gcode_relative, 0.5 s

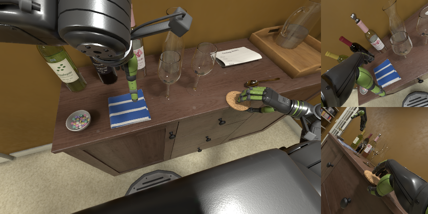R 303 -437 7, 49 50 -71, 49 51 71, 42, tips 15 18 124, 21 75 126, 4 75 125, -12 75 122, -28 78 110. L 360 -17 210, 0 0 -100, -100 0 0, 96, tips 15 12 123, 21 -106 124, 4 -106 125, -13 -107 122, -28 -104 102. Camera 88 -21 472, 53 -15 -83, -28 -96 0

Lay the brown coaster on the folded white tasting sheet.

T1 G91 G1 X0.7 Y0.2 Z0.3 A0.0 B0.0 C0.0 S17.9
T1 M100 (thumb) 0.0 12.9 0.0
T1 M100 (index) -0.1 -13.8 0.0
T1 M100 (middle) 0.0 -13.0 0.0
T1 M100 (ring) 0.0 -12.9 0.0
T1 M100 (little) -0.1 -9.9 0.0
